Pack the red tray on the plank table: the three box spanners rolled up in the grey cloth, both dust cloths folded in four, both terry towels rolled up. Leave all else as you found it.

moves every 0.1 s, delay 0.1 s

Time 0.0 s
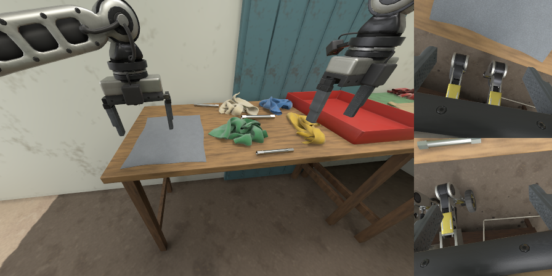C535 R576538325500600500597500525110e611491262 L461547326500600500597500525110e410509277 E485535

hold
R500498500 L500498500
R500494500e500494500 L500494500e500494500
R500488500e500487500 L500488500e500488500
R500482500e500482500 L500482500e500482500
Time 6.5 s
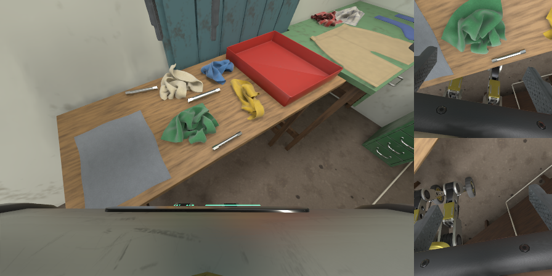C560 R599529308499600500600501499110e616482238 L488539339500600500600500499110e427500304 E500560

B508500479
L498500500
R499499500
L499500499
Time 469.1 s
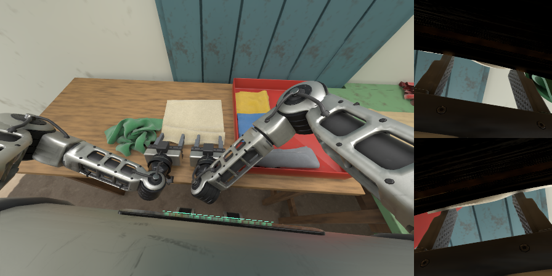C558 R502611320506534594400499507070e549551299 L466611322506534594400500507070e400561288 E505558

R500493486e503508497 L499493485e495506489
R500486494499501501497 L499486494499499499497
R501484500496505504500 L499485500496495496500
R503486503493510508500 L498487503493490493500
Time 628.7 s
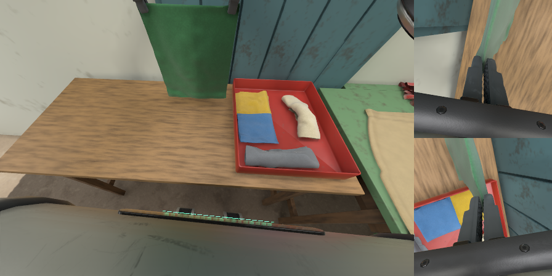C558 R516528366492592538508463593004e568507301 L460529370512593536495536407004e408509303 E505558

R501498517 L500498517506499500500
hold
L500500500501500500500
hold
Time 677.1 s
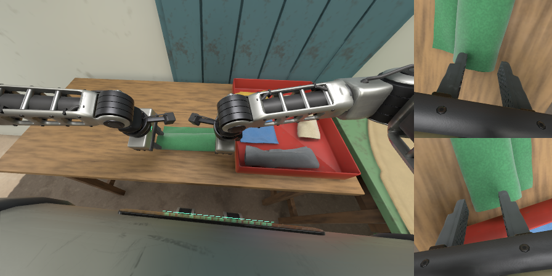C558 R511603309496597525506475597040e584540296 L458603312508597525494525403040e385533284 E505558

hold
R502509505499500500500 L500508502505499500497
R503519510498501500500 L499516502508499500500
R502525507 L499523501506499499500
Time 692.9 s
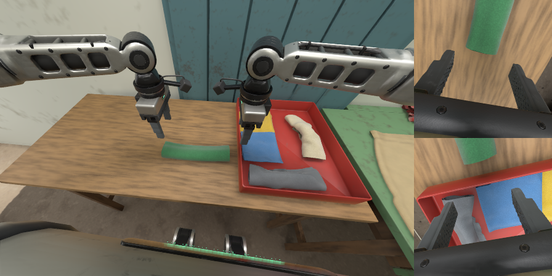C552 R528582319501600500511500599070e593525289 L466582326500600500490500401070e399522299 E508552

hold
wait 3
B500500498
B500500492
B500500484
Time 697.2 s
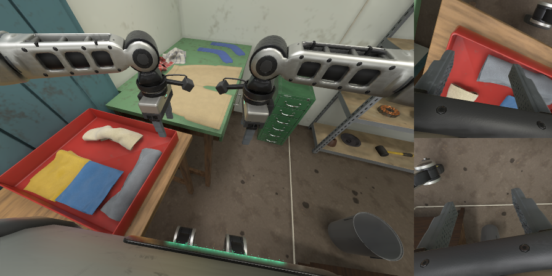C552 R529582319501600500512499599070e593525286 L467582326500600500489500401070e399522298 E508552

B527500500
B511500501
B500500508
B497500520
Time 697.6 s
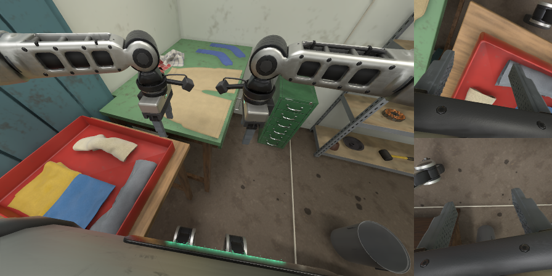C552 R529582319501600500512500599070e594525288 L467582326500600500489499401070e400522300 E508552

R499500500 L499500499 B498500535
B500500547
B501500557
R499500500 L499500500 B501500565
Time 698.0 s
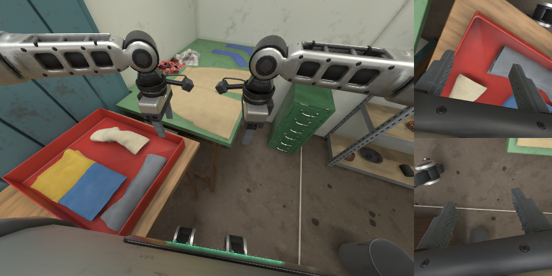C552 R529582319501600500512500599070e595525286 L467582326500600500489500401070e401522302 E508552

B500500572
B500500576
B500500578
B500500576
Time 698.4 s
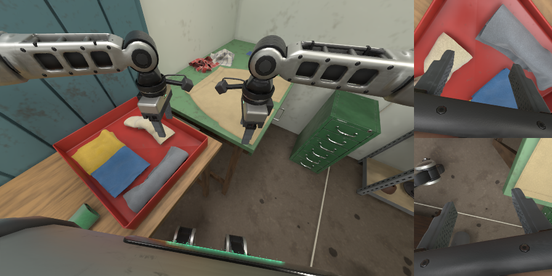C552 R529582319501600500512500599070e594525289 L466582326500600500489500401070e400522300 E508552

B500500573
B500500568
B500500560
B500500550
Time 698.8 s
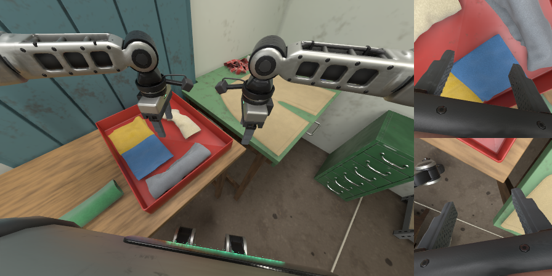C552 R529582319501600500512500599070e595525286 L466582326500600500489500401070e401522302 E508552

B500500539
L501500500 B500500526
R501500500 B500500513
hold
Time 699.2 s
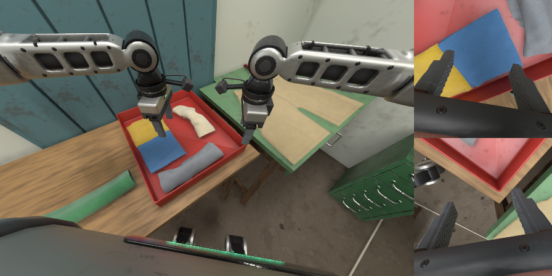C552 R529582319501600500512500599070e594525288 L467582326500600500489500401070e400522301 E508552

L501500500
hold
hold
R491502507501507502503 L499502517501504502505
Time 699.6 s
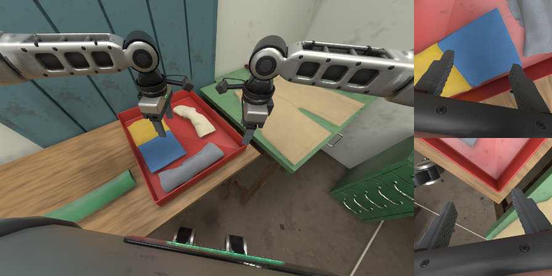C552 R529582319501600500512500599070e594525288 L467582326500600500489500401070e400522300 E508552

R483505513502514503506 L499504534501508504504
R479508516502518504500 L498506542501510504500
R480509516502518504503 L498506541502510504500
R480509515503518504500 L498506541503510504500
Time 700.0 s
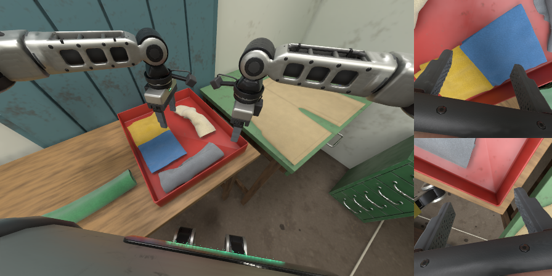C552 R522584324497600503532498595079e589527291 L466584340495600501478500403074e405522304 E508552

R480510514503518504504 L499508541502510505504e523499512
R480512514503517504500 L498509541502509505500
R481513514502517504503 L498508541503509504500
R481513514502517504500 L498510541503510504500
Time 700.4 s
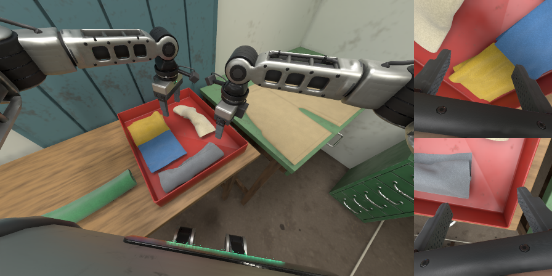C552 R514589331493599508555497583086e583530294 L466587357489599505464500407078e415523309 E508552

R482513514503518504503 L499511541502510504504
R483514515503518504500e485507504 L499513540502510505500
R484515514503517504503e485505504 L499514539503510505500
R485516514503517504500e485509503 L499518538503510504500
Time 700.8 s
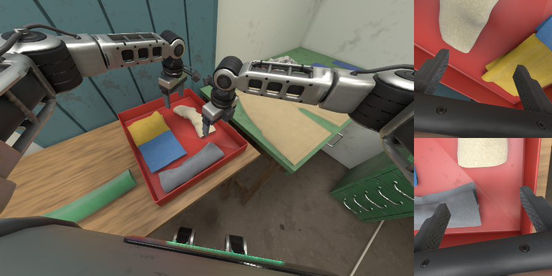C552 R506595337490599513575498566092e576535296 L465592374483598509451500413082e427527313 E508552

R487515513502516503500e486510502 L499521533502509504500
R492510509501510502500 L499514520502506503500
R498503503501504501500 L500505508502503501505
R500500500
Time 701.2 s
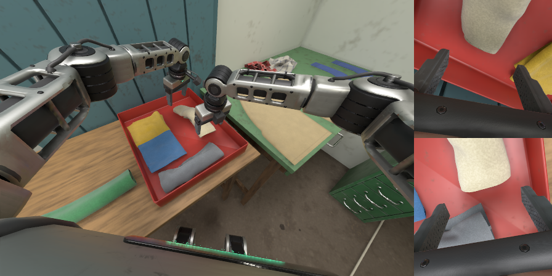C552 R502600341490598517586500551092e570538297 L465598384480597513442499418082e442532315 E508552

L500500500501500500497
L500500500
hold
hold
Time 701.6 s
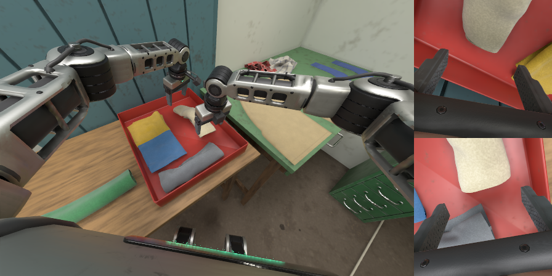C552 R502600341489598518586500551092e571538297 L465598385480597514442500419084e441532315 E508552

hold
R494509514499498499500 L507514498499504499500
R488519527498496499500 L512527496498507498505
R487528525 L512533496
R492530516500499500503 L507530497500502499495
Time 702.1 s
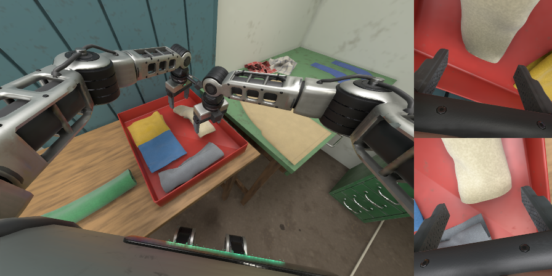C552 R499604347490598516585500553092e564540298 L467604384482597514438500422089e443535315 E508552

R496526508 L505524497
R498519504501500500495 L501518499
R498510501 L500510500
hold
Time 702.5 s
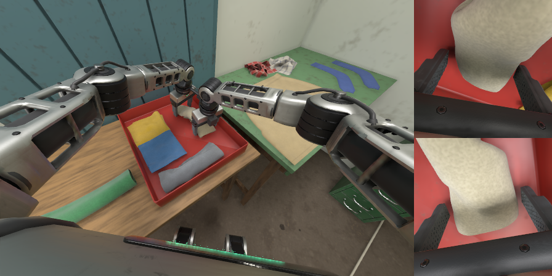C552 R497614351490598516584500554090e557546297 L469614383483598514436500423084e446541314 E508552

hold
R500500500500500500495 L500500500500499500495
hold
R500500500500500500495 L501500500500500500495
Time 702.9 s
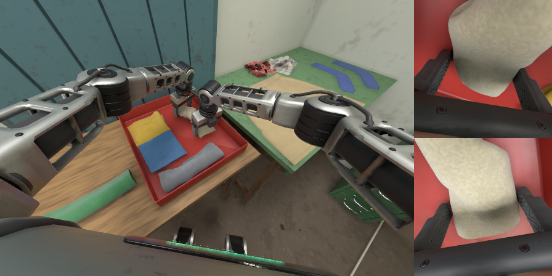C552 R497615351490598516584500554085e556546297 L469615383483598514437500423079e447542314 E508552

hold
R500500500500500500495 L500499500500500500495
hold
R500500500500500500497 L499500500500500500497
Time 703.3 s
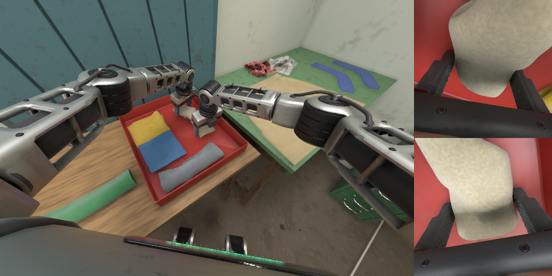C552 R497615351490598516584500554075e556546297 L470615383483598514437500423069e447542314 E508552

hold
hold
R500500500500500500495 L500500500500500500495
hold
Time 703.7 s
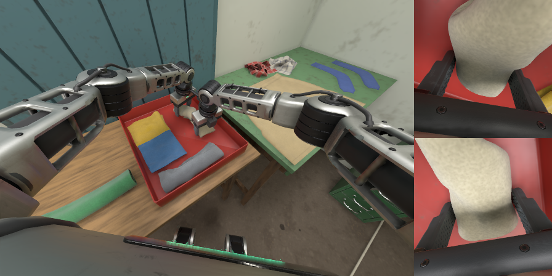C552 R497615351490598516584500554072e556546297 L469615383483598514437500423066e447542314 E508552

R500499501500500500495 L500500500500500500495
hold
R500500500500500500495 L500500500500500500495
hold
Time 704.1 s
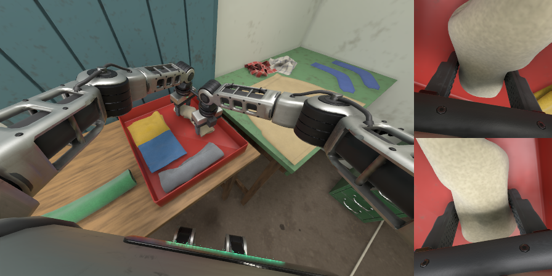C552 R497615352490598516584500554062e556546297 L469615383483598514437500423056e447542314 E508552

R501500500500500500497
hold
R500500500500500500495 L500499500500500500495
R499499500
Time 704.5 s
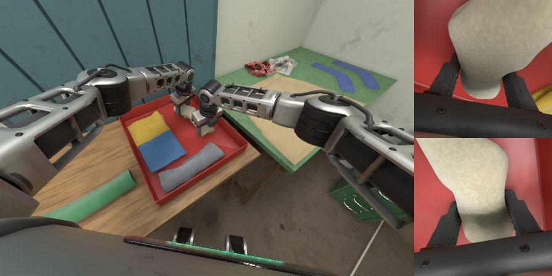C552 R497615352490598516584500554054e557546297 L469615383483598514437500423051e447542314 E508552

R500499500500500500495 L500499500500500500495
R500498500 L500498500
R500498500500500500495 L500497500500500500495
R500498500
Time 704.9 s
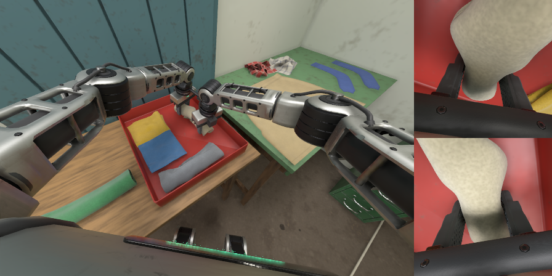C552 R497615352490598516584500554044e557546297 L469615383483598514437500423041e446542314 E508552

R500499500500500500495 L501499500500500500495
R500499500
R500499500500500500495 L500500500500500500495
R500500500
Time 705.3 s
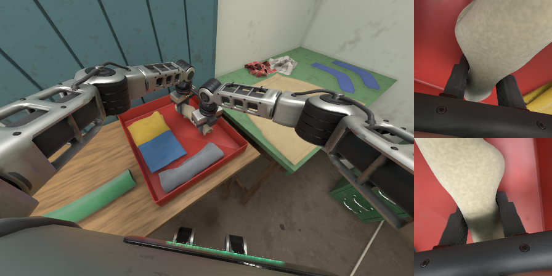C552 R497614352490598516584500554035e557546297 L470614383483598514437500423032e446541314 E508552

R500501500500500500495 L500500500500500500495
hold
R500500500500500500495 L500501500500500500495
hold
